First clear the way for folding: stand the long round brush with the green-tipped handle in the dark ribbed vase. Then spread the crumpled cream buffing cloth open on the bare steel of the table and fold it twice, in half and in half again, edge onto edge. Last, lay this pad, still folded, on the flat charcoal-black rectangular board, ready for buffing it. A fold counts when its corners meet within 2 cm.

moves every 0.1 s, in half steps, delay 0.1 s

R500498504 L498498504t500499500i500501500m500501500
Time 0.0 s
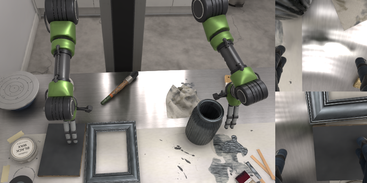C553 R449717374500600500508500400126t500425646i512574647m488574647e443631438 L602718395500600500491500600126t500575645i512426647m488426647e572633453

L498498504496500498500t500491500i500509500m500509500
L498498504492500497500t500488500i500512500m500512500
L498496506482500493500t500489500i500511500m500511500
R498496504 L497494510475498488500t500489500i500511500m500511500
L495490516465496486500t500489500i500511500m500511500
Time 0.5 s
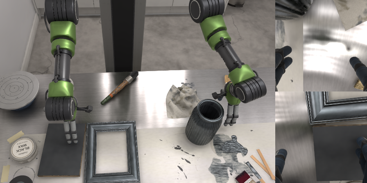C553 R449718374500600500508500400126t500425646i512574647m488574647e443631438 L602718395504600492491508599104t500561646i512440647m488440647e569639461

L491484521461494485500t500489500i500511500m500511500
L486476531457492487500t500489500i500511500m500511500
L479468541457490491500t500489500i500511500m500511500
L471462550458486497500t500489500i500511500m500511500
L458456559460484503500t500489500i500511500m500511500
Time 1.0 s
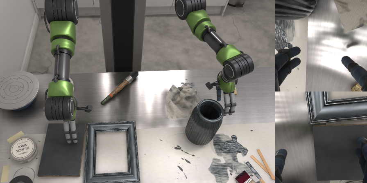C553 R449717374500600500508500400126t500425646i512574647m488574647e443631438 L600713400513593466488536593074t500546646i512455647m488455647e562651480

L441454566461482511500t500497500i500501500m500501500
L427456573465480518500t500492499i500506499m500506499
L411462574470480526500t500496500i500504500m500504500
L399470571476482530500t500495500i500505500m500505500
L389480565482486535500t500495499i500504500m500504500
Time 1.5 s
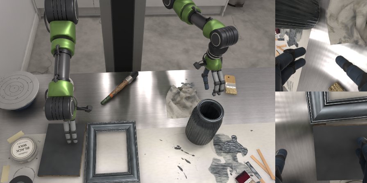C553 R449717374500600500508500400126t500425646i512574647m488574647e443631437 L583703415509582443468556576054t500535646i512465647m488465647e548658512

L384490560487488539500t500486497i500510498m500510498
L382498556493488542500t500496499i500503499m500503499
L378502552499488542500t500504501i500499500m500499500
L377508546505490540500
L377512542513490539500t500505501
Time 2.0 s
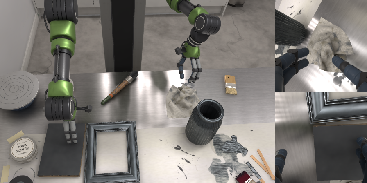C553 R449717374500600500508500400126t500425646i512574647m488574647e443631437 L557702427492579439446548569047t500532645i512468646m488468646e542657529

L377516538522490538500
L377518534528490532500
L380522530534488526500
L384522528539488519500
L388522525539488513500
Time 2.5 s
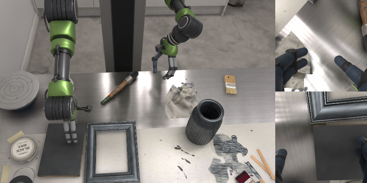C553 R449717374500600500508500400126t500425646i512574647m488574647e443631437 L531706434479587455431520570050t500534645i512467646m488467646e545656533

L390524523540488507500
L390526523534488502500
L390526521528488502500
L402524519520490501500
L425518515512492501500
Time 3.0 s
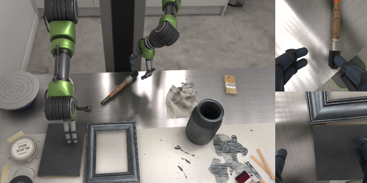C553 R448717374500600500508500400126t500425646i512574647m488574647e443631437 L508712439480595474425502566050t500534645i512467646m488467646e550657526

L453512511506494500500
hold
hold
hold
L500500500t500499500
L500510502t500495500i500504500m500504500
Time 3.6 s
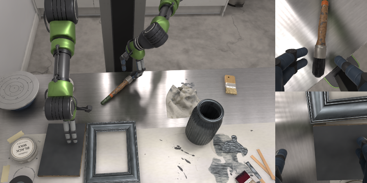C553 R448717374500600500508500400126t500425646i512574647m488574647e443631437 L502713440481595476423500564050t500534645i512467646m488467646e551658525

L500520502
L500536502i500504500m500504500
L500546500t500495499i500503500m500503500
L500546500t500499500
L502538500t500496499i500503500m500503500
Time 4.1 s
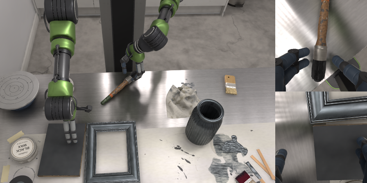C553 R448717374500600500508500400126t500425646i512574647m488574647e443631437 L502719440481595476423500564041t500529645i512471646m488471646e551658524

L502522502t500502500i500501500m500501500
hold
Li500499500m500499500
Lt500497500i500503500m500503500
Li500504500m500504500
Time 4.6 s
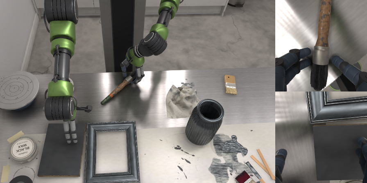C553 R448717374500600500508500400126t500425646i512574647m488574647e443631437 L502724439481595476423500564038t500528645i512473646m488473646e551658524

Lt500496500
Lt500496500i500504500m500504500
Lt500496500i500504500m500504500
Lt500496500i500504500m500504500
Lt500501500i500504500m500504500
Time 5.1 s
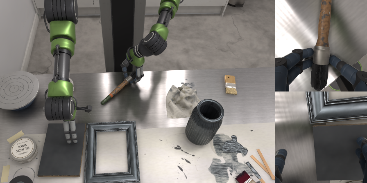C553 R448717374500600500508500400126t500425646i512574647m488574647e443631437 L502724439481595476423500564027t500523645i512478646m488479646e551658524

Li500499500m500504500
Lt500499500i500501500m500499500
Lt500488497i500506498m500505498
Lt500479492i500515495m500512496
Lt500475489i500520493m500518493
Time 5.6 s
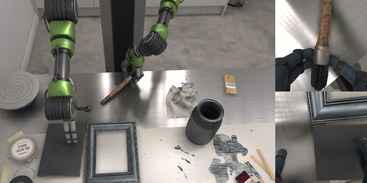C553 R448717374500600500508500400126t500425646i512574647m488574647e443631437 L502724440481595476423500564024t500520645i512479646m488480646e551658524

Li500520492m500519493
Lt500479491i500521492
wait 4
L500498502
hold
hold
L500482504
L500462504
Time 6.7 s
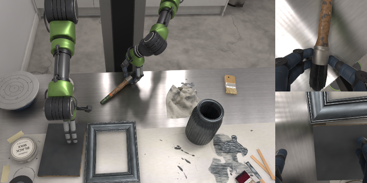C553 R448717374500600500508500400126t500425646i512574647m488574647e443631437 L502724440481595476423500564022t500519644i512479646m488481646e551658524

L500428502
L500400500
L501382490496502500500
L500382476490502497500
L499394448480504497500
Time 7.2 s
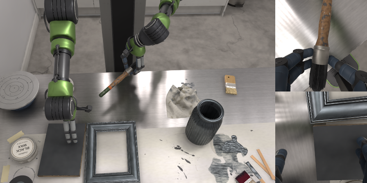C553 R448717374500600500508500400126t500425646i512574647m488574647e443631437 L502703438481595474423502564022t500519644i512479646m488481646e551658524

L501408424470506494500
L502420404462510491500
L503426396459510489500
L507430398457512487500
L510432404457512487500
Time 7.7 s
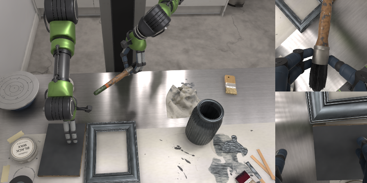C553 R448717374500600500508500400126t500425646i512574647m488574647e443631437 L503685418485586452429524566022t500519644i512479646m488481646e547658513

L516434415457512483500
L521436421457512481500
L525440431457512477500
L528440436460512475500
L530444444462514473500
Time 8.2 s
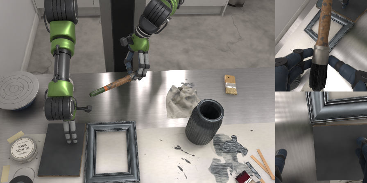C553 R448717374500600500508500400126t500425646i512574647m488574647e443631437 L508672400490570429440553560022t500519644i512479646m488481646e545658505

L532444448464514472500
L533446456466514470500
L535448460468512468500
L536450466470512466500
L538452470472512464500
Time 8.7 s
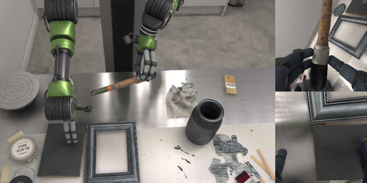C553 R448717374500600500508500400126t500425646i512574647m488574647e443631437 L515660389496552414462578549022t500519644i512479646m488481646e544658502

L538456476474514462500t500480492i500522491m500519492
L537458480475514460500
L537460484477514460500
L539460489479512458500
L539462493483512459500
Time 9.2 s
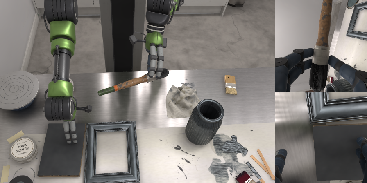C553 R448717374500600500508500400126t500425646i512574647m488574647e443631437 L523651384499536407492593536022t500519644i512479646m488481646e545658502

L536466496485510459500
L526476498490506471500
hold
L504494502498500496500
hold
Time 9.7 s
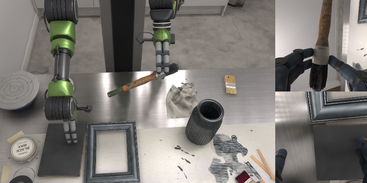C553 R448717374500600500508500400126t500425646i512574647m488574647e443631437 L528646383501530405511595530022t500520644i512479646m488481646e545658503

hold
L512490503497504486500
L526478502494508470500
L536470502491510457500
L540470505493510453500
L540472509495508454500
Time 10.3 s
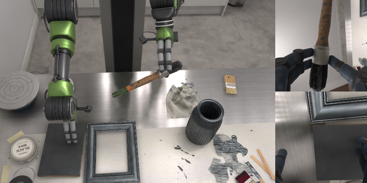C553 R448717374500600500508500400126t500425646i512574647m488574647e443631437 L532643383501527404529592526022t500520644i512479646m488481646e545658503

L539472511497508454500
L539474513497506454500
L539474513499506452500
L541474515501504452500
L541474517505504452500
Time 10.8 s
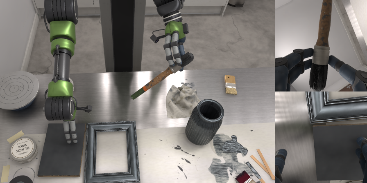C553 R448717374500600500508500400126t500425646i512574647m488574647e443631437 L540638385504524403558579522022t500520644i512479646m488481646e545658505

L543476519505502454500
L543476521507500454500
L543478523509500455500
L544478527511498455500
L544478529513498455500
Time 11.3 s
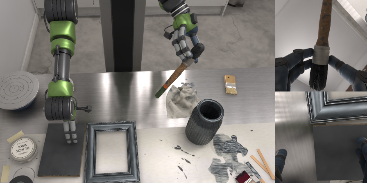C553 R448717374500600500508500400126t500425646i512574647m488574647e443631437 L550632389511527405583550524022t500519644i512479646m488481646e546658507

L546478531513496455500
L546478531515494455500
L546478531517494455500
L545480521517494459500
L546486505514494465500
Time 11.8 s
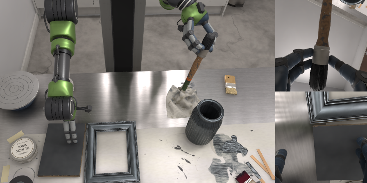C553 R448717374500600500508500400126t500425646i512574647m488574647e443631437 L560628395524533409594516531022t500519644i512479646m488481646e546658508

L546498469510494477500
L544506435505496484500
L544514407
L541516397
L534514412500500500500
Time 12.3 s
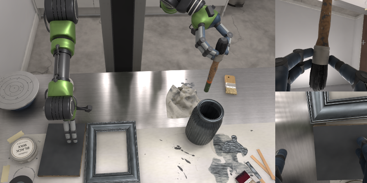C553 R448717374500600500508500400126t500425646i512574647m488574647e443631437 L569628387532534412594500534022t500519644i512479646m488481646e546658501

L522510435
L512504467
hold
hold
R500498504
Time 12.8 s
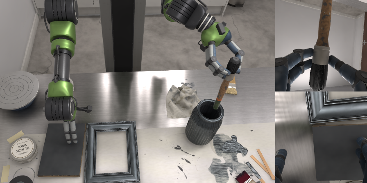C553 R449717374500600500508500400126t500425646i512574647m488574647e443631438 L575631373532534412594500534022t500519644i512479646m488481646e546656491

hold
hold
L500512502t500481493m500519492
L500530502
L500558504
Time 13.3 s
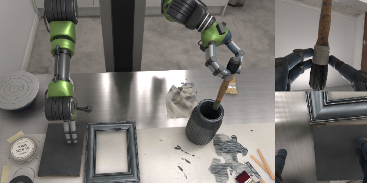C553 R449718374500600500508500400126t500425646i512574647m488574647e443631437 L575632373532534412594500534022t500520644i512479646m488481646e546656492

L500584504
L500606504
L500618504
L500622504
L500620504
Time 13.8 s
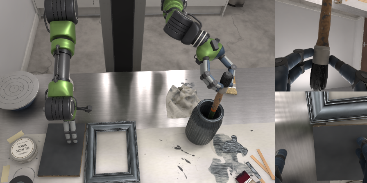C553 R449717374500600500508500400126t500425646i512574647m488574647e443631437 L575652373532534412594500534022t500520644i512480646m488482645e547657500

L500610502
L500598504
L500578502
L500560504
L500538502
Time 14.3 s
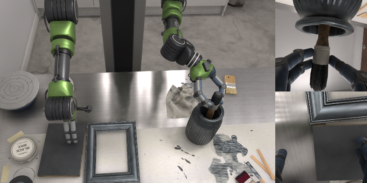C553 R449717374500600500508500400126t500425646i512574647m488574647e443631437 L575674373532534411594500534022t500520644i512480646m488482645e547658503

L500524504
hold
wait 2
Lt500484494i500516494m500514495
L500498502t500495499i500506499m500505499
Lt500501500i500499500m500499500
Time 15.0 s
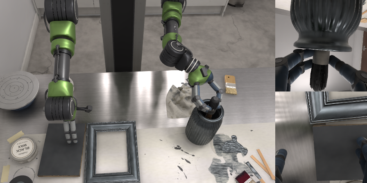C553 R449718374500600500508500400126t500425646i512574647m488574647e443631437 L575678373532534412594500534023t500520644i512480646m488482645e547658503

Lt500502500i500498500m500498500
Lt500503500i500497500m500497500
Lt500503500i500496500m500496500
Lt500511500i500489500m500488500
hold
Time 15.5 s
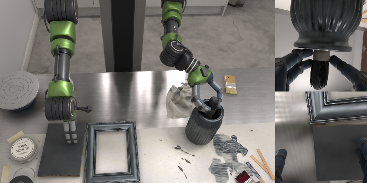C553 R449717374500600500508500400126t500425646i512574647m488574647e443631437 L575678373532534412594500534031t500525645i512475646m488477646e547658503

Lt500508500m500491500
hold
Lm500498501
L500498502t500501501
L500496502
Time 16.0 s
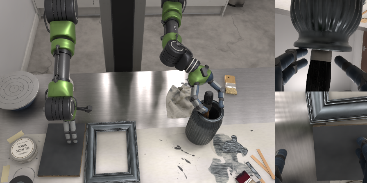C553 R449718374500600500508500400126t500425646i512574647m488574647e443631437 L575678373532534412594500534050t500534645i512467646m488467646e547658503

L500494504
L497490510
L492482528
L485472547
L475460572
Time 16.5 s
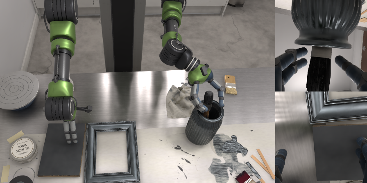C553 R449718374500600500508500400126t500425646i512574647m488574647e443631437 L574676375532534412594500534051t500535646i512466646m488466647e547658506

R500496502t500504500i500496500m500496500 L468450588t500495500i500504501m500504500
R506492494496502502500t500512500i500488500m500488500 L465446598t500487500i500512501m500512500
R513488483490506505500 L468448594500502498500i500512500m500512500
R525480464479512509500t500511499i500490499m500490499 L477458577503506492500t500487500i500513500m500513500
R534474446473518512500t500511499i500490499m500490499 L488472553503512484500t500496499i500503499m500503499
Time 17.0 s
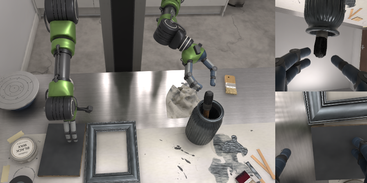C553 R450716372498600497506497400109t500436646i512562647m488562647e444631437 L567666394531534411594500533030t500524646i512476647m488477647e550658523

R544468437467522514500t500511500i500489500m500489500 L500488528504520476500t500488496i500509497m500508497
R552468435465526514500t500512500i500488500m500488500 L507502509506526470500t500498500i500503500m500502500
R556472444465528512500t500513500i500487500m500487500 L510510499508530468500t500491497i500508498m500508498
R559476452465532510500t500512500i500488500m500488500 L506514496508530466500t500501501i500500501m500500501
R563478462465532508500t500512500i500488500m500488500 L504518498508530466500t500497500i500502500m500502500
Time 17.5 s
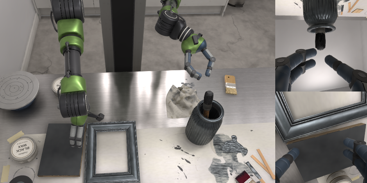C553 R460710358486596475490473404074t500454645i512545646m488545646e451630438 L567665398523534409597480517011t500514644i512485645m488485645e550656532

R564482472468534506500t500512500i500488500m500488500 L500518500510530467500t500491497i500507498m500506498
R565484482468534502500t500512500i500488500m500488500 L498520500510530467500t500501500i500500501m500500501
R567488488470536500500t500512500i500488500m500488500 L494518500512532467500t500505502
R568490499470538496500t500512500i500488500m500488500 L492522499512532469500t500507503m500497502
R570492505472538494500t500512500i500488500m500488500 L490522499512532469500
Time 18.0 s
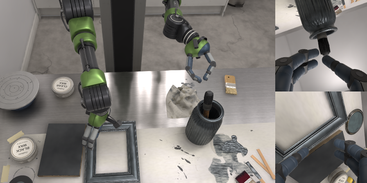C553 R474707352474587458468452419040t500471646i512528647m488528647e458633443 L567669397510537408590456492011t500514645i512486646m488486646e548655537

R569494513474540492500t500511500i500488500m500488500 L490522499512530469500
R571494517477540490500t500506498i500495499m500495499 L488522499512532469500
R572496525479540487500t500503500i500497500m500497500 L488524499512532469500
R568498527481536485500t500505499i500496499m500496499 L488524501512530471500
R549500523487526487500t500512496i500490497m500490497 L490516501507522478500
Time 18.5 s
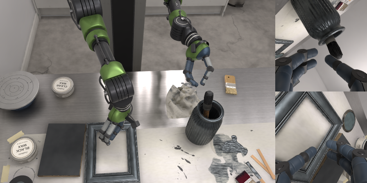C553 R487706354466581453445442439017t500483645i512517646m488517646e462636448 L564674396500544410575441470013t500516645i512485647m488485647e546655538

Rt500501500i500498500m500498500
Rt500497501i500501501m500501501 L496500502
hold
hold
hold
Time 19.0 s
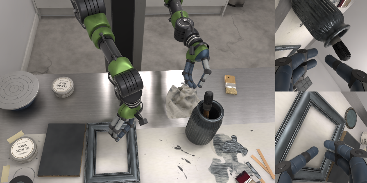C553 R494706357465581452436442450011t500485645i512514646m488514646e464638452 L563676396495548412565435461013t500516645i512485647m488485647e545655538

hold
R498496504
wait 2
L498498502
R498498502
hold
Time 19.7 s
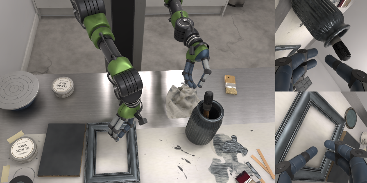C553 R494706357465581452436442449013t500485645i512514646m488514646e463639452 L563676396495548412566435461013t500516645i512485647m488485647e545655538

hold
R523500516494514494500 L496506502505510490500
R548500531489526485500 L492516501509520481500
R569502545487536479500 L490524501512530473500
R575502551488538475500 L490526503512532469500
R574504555492538473500 L492526503512532469500
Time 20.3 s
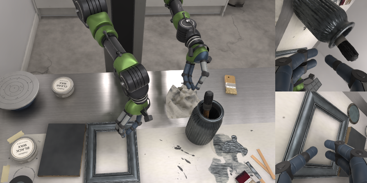C553 R503706363465581453422447466013t500485645i512514646m488514646e465641457 L562680396490554416550430449013t500516645i512485647m488485647e543655537

R576506557492538471500 L494528504514532469500
R574506561496536470500 L496530506514532471500
R574508565498536470500 L497532508516534471500
R572508569500534468500 L499532510516534471500
R573508573500534466500 L503530510516534471500
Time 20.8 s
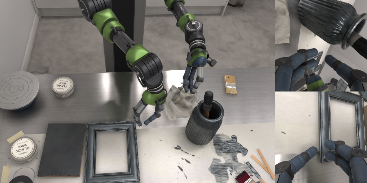C553 R518708375470586459408463489013t500485645i512514646m488514646e467644464 L561686397485564425523428434013t500516645i512485647m488485647e542656534

R571508577504532466500 L507530513516532471500
R571508579506532464500 L511530517516532473500
R567508583508530464500 L513530521516534473500
R564510587510530465500 L516530523516534473500
R562510590512528465500 L518532525518534473500
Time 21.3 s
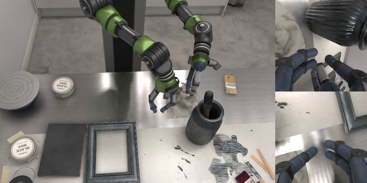C553 R536710394486594470401490513013t500485645i512514646m488514646e466649475 L564694401482577439487436424013t500516645i512485647m488485647e541657528

R560510592516526465500 L522532530520534475500
R556510596519526463500 L526532536522534475500
R552512598520524465500 L527534544522534477500
R545512599520524465500 L529534550523534480500
R540510595520520469500 L530534556523534482500
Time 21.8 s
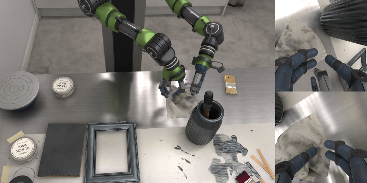C553 R548713414507598484406512532013t500485645i512514646m488514646e461653484 L569702409483588456457453423013t500516645i512485647m488485647e542658522

R529508578518516475500 L532534564525534484500
R520504555513512481500 L529534570527534486500
R510502531 L527532574529534488500
L523530574527532490500
L518524563522526493500
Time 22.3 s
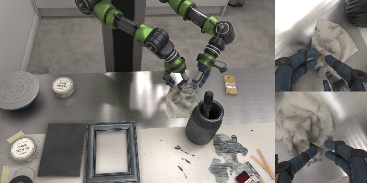C553 R553714426518598491411520542013t500485645i512514646m488514646e458655489 L575709423484596475436471429013t500516645i512485647m488485647e543658519

L511518547516518495500
L504508528
hold
hold
L498500502502500500500
